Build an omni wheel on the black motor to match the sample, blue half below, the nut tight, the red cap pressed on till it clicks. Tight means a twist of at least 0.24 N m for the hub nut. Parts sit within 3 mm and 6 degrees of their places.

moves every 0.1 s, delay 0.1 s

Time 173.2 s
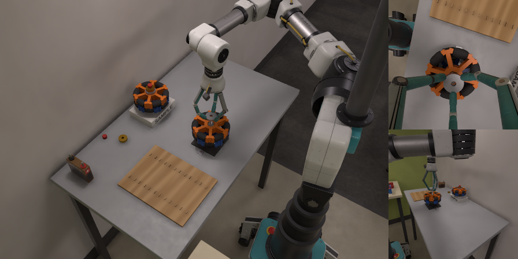C549 R510747479500600500432500574035t500477699i520512699m478513699e567672547

R501504499
R500505499i488494497
R500506499
R500506498
R501506498
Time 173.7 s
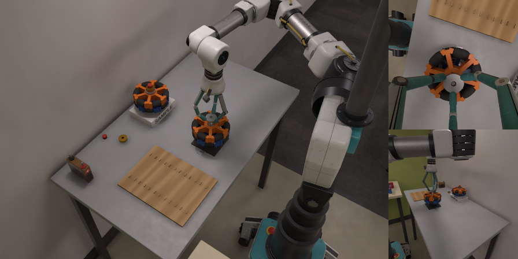C549 R510749479500600500432500573035t500477699i520512699m478513699e567673547

R501506498
R501506499
R500506499
R500506499
R500506498
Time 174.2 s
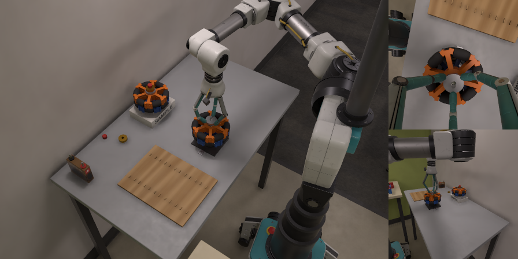C549 R510752479500600500432500573035t500477699i520512699m478513699e567675548

R501506498
R501506498
R501505499
R500503499
R500501499
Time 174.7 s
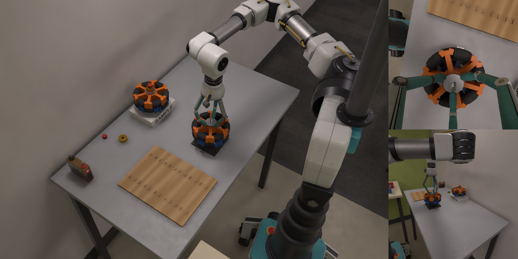C549 R510755479500600500432500573035t500477699i520512699m478513699e566676548

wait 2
Rm514493496
hold
Rt500504499i494497498m507497498
Rt500499500i499500500m500499500
Ri501501500m499500500
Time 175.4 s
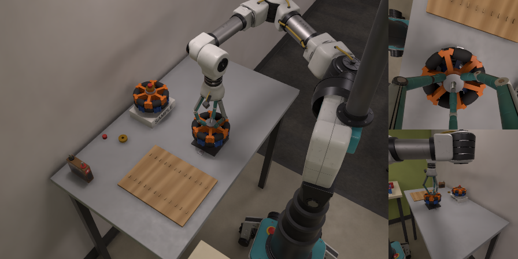C549 R510756479500600500432500573035t500477699i520511699m478513699e566676548

Rt500498500i501501500m499500500
Rt500498500i502501500m499501500
Rt500497500i502501500m498501500
Rt500493500i507504500m494504500
Rm496503500
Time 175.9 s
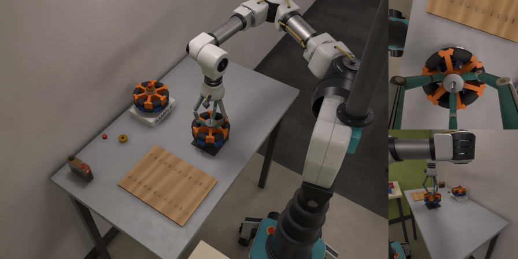C549 R510756479500600500432500573041t500474699i522513699m475514700e566676548

hold
Rt500498501
hold
hold
R497485498t500495500i505503500m495503500
R489473499501499500500t500494500i506503500
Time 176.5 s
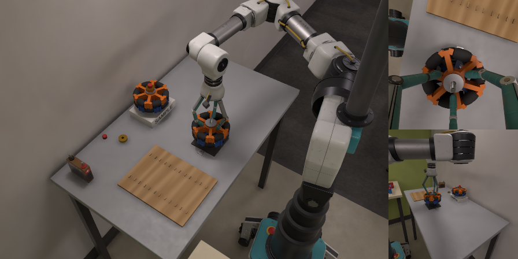C549 R510756479500600500432500573054t500466700i529517699m471517700e566676548

R468472499501498500500e483487490
R447483499501496500500i502501500e470491483
R431500500501495501500e460500477
R425511500501494501500e458505474
R425518500501494502500e458511472
